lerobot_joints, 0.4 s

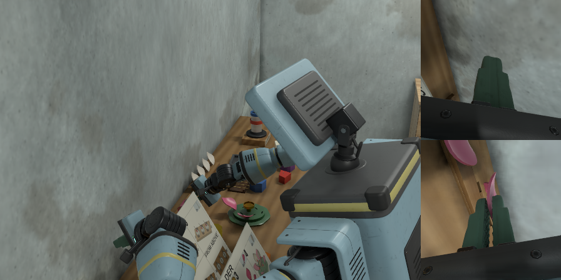R joints 98 32 -107 59 -115 22 -52, 746 -265 88, 72 17 -67, 66 14 74, 6. L joints 92 75 -63 127 -128 64 -37, 531 333 341, 82 -8 -57, 56 -4 82, 0. Torso joints 471. Base. Camera -265 1098 1096, 51 -76 -40, -84 -54 -2
{"right_j1.pos": 97.8, "right_j2.pos": 31.7, "right_j3.pos": -107.4, "right_j4.pos": 58.6, "right_j5.pos": -115.0, "right_j6.pos": 21.7, "right_j7.pos": -51.8, "right_grip.pos": 5, "left_j1.pos": 91.9, "left_j2.pos": 74.8, "left_j3.pos": -62.5, "left_j4.pos": 127.3, "left_j5.pos": -127.8, "left_j6.pos": 64.2, "left_j7.pos": -37.3, "left_grip.pos": 0, "t1.pos": 470.8, "forward.pos": 0.0, "left.pos": 0.0, "turn_left.pos": 0.0}

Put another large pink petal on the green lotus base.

{"right_j1.pos": 98.9, "right_j2.pos": 32.6, "right_j3.pos": -107.1, "right_j4.pos": 60.4, "right_j5.pos": -115.3, "right_j6.pos": 22.9, "right_j7.pos": -51.4, "right_grip.pos": 0, "left_j1.pos": 91.9, "left_j2.pos": 74.8, "left_j3.pos": -62.5, "left_j4.pos": 127.3, "left_j5.pos": -127.8, "left_j6.pos": 64.2, "left_j7.pos": -37.3, "left_grip.pos": 0, "t1.pos": 470.8, "forward.pos": 0.0, "left.pos": 0.0, "turn_left.pos": 0.0}
